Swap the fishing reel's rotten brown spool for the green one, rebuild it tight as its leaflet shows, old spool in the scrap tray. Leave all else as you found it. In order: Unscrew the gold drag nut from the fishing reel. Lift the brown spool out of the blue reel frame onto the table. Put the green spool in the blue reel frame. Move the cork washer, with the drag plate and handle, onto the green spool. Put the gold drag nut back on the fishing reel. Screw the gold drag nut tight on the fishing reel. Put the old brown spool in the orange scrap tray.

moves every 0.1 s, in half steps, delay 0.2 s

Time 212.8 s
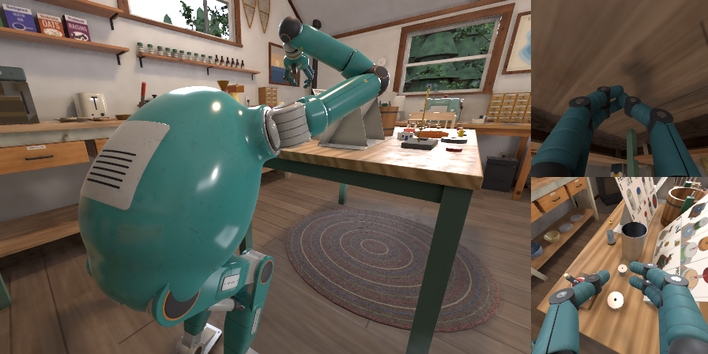C517 R536475491527557577594500466026t500478645i512521647m488521647e581481432 L348673501462593501500500400000t500504645i512497646m488497646e348549494

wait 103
L500476500498506500500
L500448500498512500500
L498422500500518498500
L496406497498522498500
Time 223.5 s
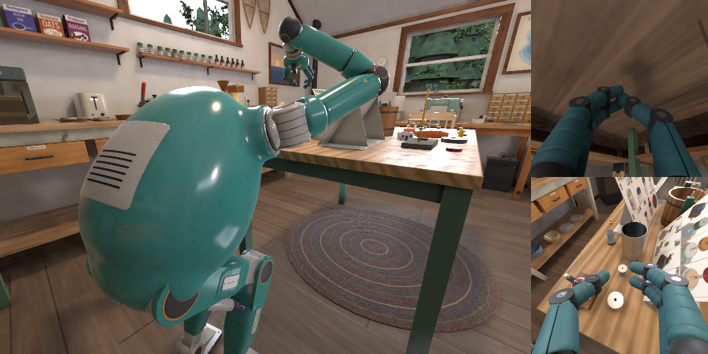C517 R536475491527557577594500466026t500478645i512521647m488521647e581481432 L348670501462593501497500400000t500504645i512497646m488497646e347547495

L496396499498526498500
L495394503498528498500
L490396515498530498500
L483404532498532498500
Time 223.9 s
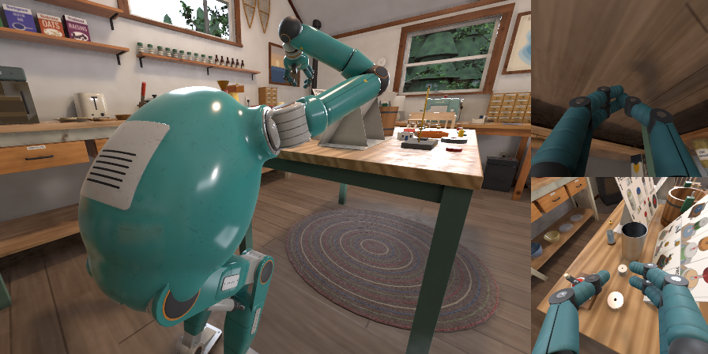C517 R536475491527557577594500466026t500478645i512521647m488521647e581481432 L348649502465593507479499402000t500504645i512497646m488497646e344527499

L471428556496534497500
L463454577496534499500
L472478587498532500500
L494492588498534498500
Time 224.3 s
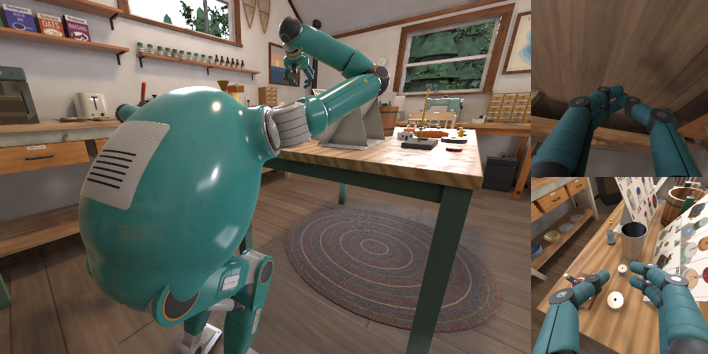C517 R536475491527557577594500466026t500478645i512521647m488521647e581481432 L343630512469594514455498411000t500504645i512497646m488497646e348503504

L535498570498534498500
L574504546498534498500
L591520525498534498500
L589542512498534498500
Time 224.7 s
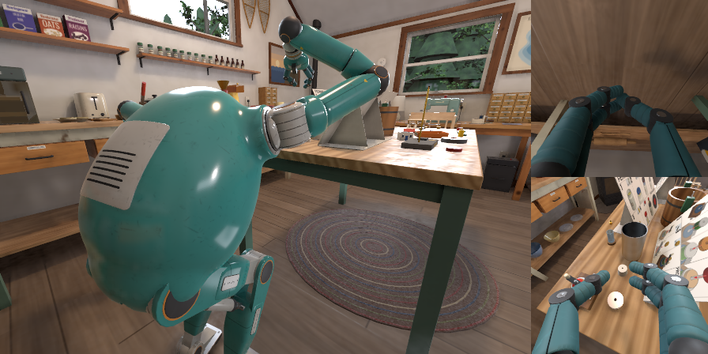C517 R535475491527557577594500466026t500478645i512521647m488521647e581481432 L347628529476595520433498425000t500504645i512497646m488497646e350500505

L568570507498534498500
L542592505498534498500
L522604503498530498500
L508606501498528498500
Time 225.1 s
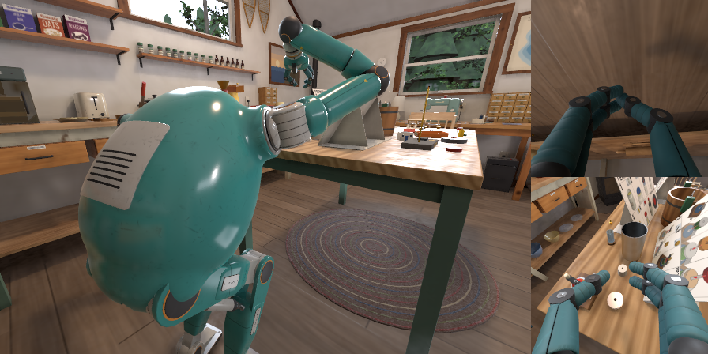C517 R536475491527557577594500466026t500478645i512521647m488521647e581481432 L364641531483596523416499445000t500504645i512497646m488497646e347513504

L504602501500526498500
L500594498500524500500
L500576498500520500500
L502552500500514498500
